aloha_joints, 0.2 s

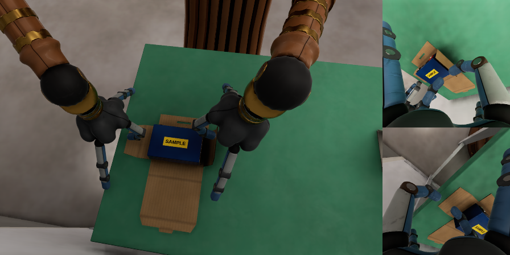R joints 47 58 -121 74 67 -52 -48, 619 -251 27, -1 10 -100, -1 100 10, 39, tips 0 -30 163, 146 0 158, 0 29 163, -146 0 158. L joints -5 11 -11 84 17 -91 -73, 613 31 109, 0 -27 -96, -1 96 -27, 24, tips 0 22 163, 144 0 159, 0 -22 163, -146 0 157. Torso joints 658. Base. Camera 832 14 708, -37 -9 -93, -16 99 -3
[-0.088, 0.201, -0.191, 1.469, 0.303, -1.580, -1.266, 0.12, 0.000, 0.022, 0.163, 0.144, 0.000, 0.159, 0.000, -0.022, 0.163, -0.146, 0.000, 0.157, 0.819, 1.009, -2.108, 1.291, 1.165, -0.907, -0.845, 0.20, 0.000, -0.030, 0.163, 0.146, 0.000, 0.158, 0.000, 0.029, 0.163, -0.146, 0.000, 0.158, 0.658, 0.000, 0.000, 0.000]

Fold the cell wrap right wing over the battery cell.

[-0.088, 0.201, -0.191, 1.468, 0.303, -1.580, -1.266, 0.12, 0.000, 0.023, 0.163, 0.147, 0.000, 0.157, 0.000, -0.022, 0.162, -0.146, 0.000, 0.157, 0.809, 0.996, -2.105, 1.269, 1.163, -0.898, -0.853, 0.20, 0.000, -0.030, 0.163, 0.146, 0.000, 0.158, 0.000, 0.030, 0.163, -0.146, 0.000, 0.158, 0.658, 0.000, 0.000, 0.000]
